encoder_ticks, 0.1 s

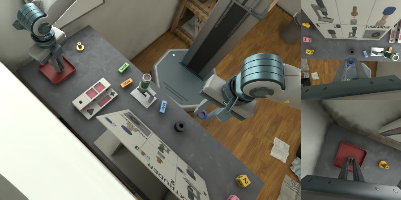R joints 59 24 -57 24 61 -71 79, 742 -436 809, 0 0 -100, -99 -14 0, 15. L joints 69 28 -77 96 72 -94 71, 613 120 1004, 0 0 -100, 10 -99 0, 30. Torso joints 870. Camera 919 11 1543, -39 -8 -92, -59 78 18
2717,2322,1397,2326,2746,1237,2944,15,2832,2369,1170,3144,2864,977,2857,30,870

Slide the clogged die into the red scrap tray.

2719,2312,1399,2301,2746,1246,2931,9,2832,2369,1170,3143,2864,977,2857,25,870
